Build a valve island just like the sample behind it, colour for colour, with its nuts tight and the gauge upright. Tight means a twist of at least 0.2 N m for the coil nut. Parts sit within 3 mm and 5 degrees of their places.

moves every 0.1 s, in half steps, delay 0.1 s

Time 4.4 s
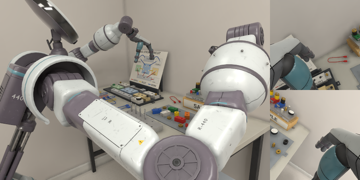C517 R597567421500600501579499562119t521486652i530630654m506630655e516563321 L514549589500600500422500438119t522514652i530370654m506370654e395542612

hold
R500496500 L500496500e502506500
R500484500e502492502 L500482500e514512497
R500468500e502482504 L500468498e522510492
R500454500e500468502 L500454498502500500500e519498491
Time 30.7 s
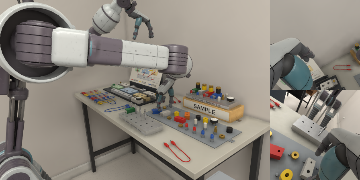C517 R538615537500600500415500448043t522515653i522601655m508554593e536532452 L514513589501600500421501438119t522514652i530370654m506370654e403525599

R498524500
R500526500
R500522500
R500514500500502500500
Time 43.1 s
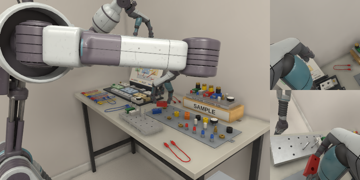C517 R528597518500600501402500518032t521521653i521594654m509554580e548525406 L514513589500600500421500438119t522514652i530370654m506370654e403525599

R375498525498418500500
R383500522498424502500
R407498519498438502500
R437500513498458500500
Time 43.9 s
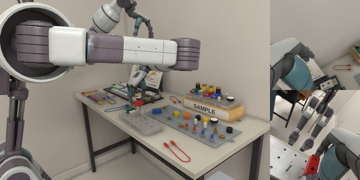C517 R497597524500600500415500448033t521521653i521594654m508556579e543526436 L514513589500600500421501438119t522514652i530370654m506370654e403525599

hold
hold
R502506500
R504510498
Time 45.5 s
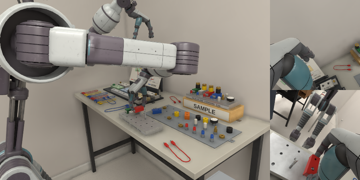C517 R497607524500600500415500448033t521522653i521594655m508556579e542530437 L514513589501600500421501438119t522514652i530370654m506370654e403525599

R502526500
R500524500
R500520500
R500516500
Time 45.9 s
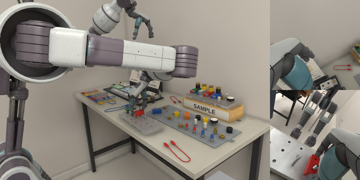C517 R497612523500600500415500448033t521522653i521594655m508556579e542533437 L514513589501600500421501438119t522514652i530370654m506370654e403525599

R500512500
R500510500
R500508500
R500506500
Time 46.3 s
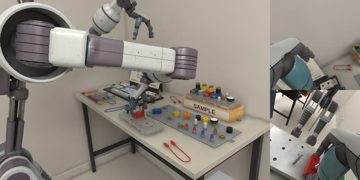C517 R497615523500600500415500448033t521522653i521594655m508556579e541534437 L514513589501600500421501438119t522514652i530370654m506370654e403525599

hold
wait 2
Rt501511499i501489499
Rt499500500i500499500
Rt500499500i500501500
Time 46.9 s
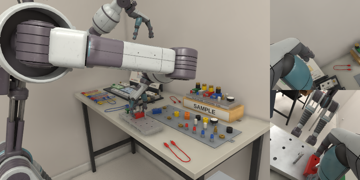C517 R497616524500600500415500448033t521522653i521594655m508556579e541535437 L514513589501600500421501438119t522514652i530370654m506370654e403525599

hold
Rt501500500i500501500
Rt500499500
Rt500495500i500504500m500500501
Rt500494500i500506500m500499506
Rt500496500i500505500m500500507
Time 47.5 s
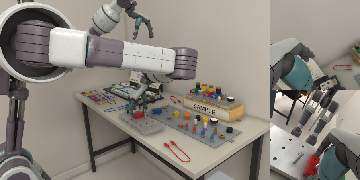C517 R497615523500600500415500448040t521517653i521598655m508556579e541535437 L514513589500600500421501438119t522514652i530370654m506370654e403525599

Ri500502500m500500507
Rm500500507
R500498500i500499500m500499506
R500490500t500501500m500499505
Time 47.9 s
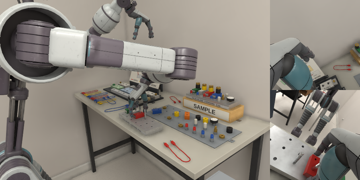C517 R497615523500600500415500448044t521514653i521602655m508555590e541534437 L514513589500600500421501438119t522514652i530370654m506370654e403525599

R500478500
R504458504500502500500
R509436507500504500500
R524432520500510500500
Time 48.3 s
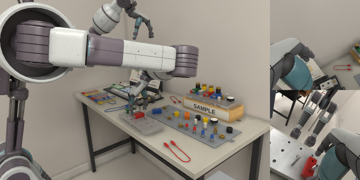C517 R498609524500600500414500449043t521515653i521601655m508554593e542532437 L514513589501600500421501438119t522514652i530370654m506370654e403525599

R545450537500516500500
R564484556498524502500
R581516570500532500500
R585544574500534500500
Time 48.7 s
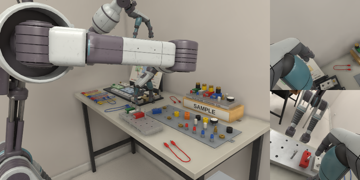C517 R508601533499600500408499461043t521515653i521601655m508554593e542528439 L513513588501600500421501438119t522514652i530370654m506370654e403525599

R583562568500532498500
R566562555502526498500
R545544537502516496500
R523524518502508496500
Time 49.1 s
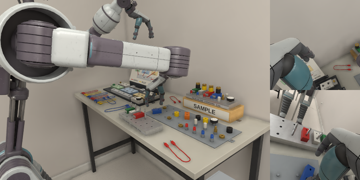C517 R524613547499600499402498482043t521515653i521601655m508554593e536535451 L514513589500600500421501438119t522514652i530370654m506370654e403525599

R509510507
hold
hold
hold
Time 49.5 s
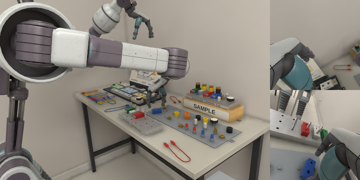C517 R526614548500600500401500484043t521515653i521601655m508554593e536535451 L514513589501600500421501438119t522514652i530370654m506370654e403525599

hold
R500508500
R500516500
R498524500
R500526502
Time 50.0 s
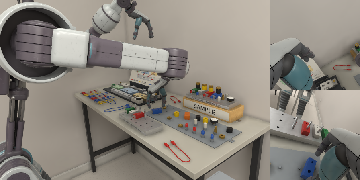C517 R526616548500600500401500484043t521515653i521601655m508554593e535536452 L514513589501600500421501438119t522514652i530370654m506370654e403525599

R500522500
R500516500
hold
hold
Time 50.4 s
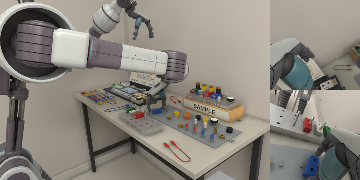C517 R525621548500600500401500483043t521515653i521601655m508554593e534538452 L514513589500600500421501438119t522514652i530370654m506370654e403525599

hold
Rt500503500i500497500
Rt500505500i500495500
Ri500495500
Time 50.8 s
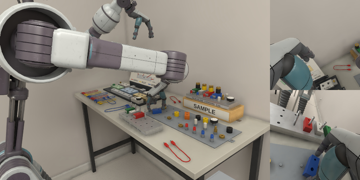C517 R525621548500600500401500483039t521517653i521598655m508554593e534538452 L514513589501600500421501438119t522514652i530370654m506370654e403525599

Rt500504500i500495500
Rt500504500i500495500
Rt500499500i500499500
Rt501507499i501492499m500500499
Rt501515498i502484498m500499496
Rt502522496i503479496
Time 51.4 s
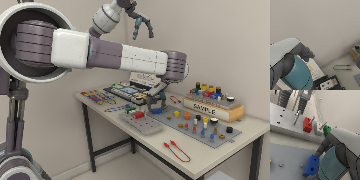C517 R525621548500600500401500483035t521519653i521595655m508554592e534538452 L514513589501600500421501438119t522514652i530370654m506370654e403525599

Rm500500496
R500494500t502523496i503478496m500500496
R500480500m500500496
R495456492500498500500m500500496
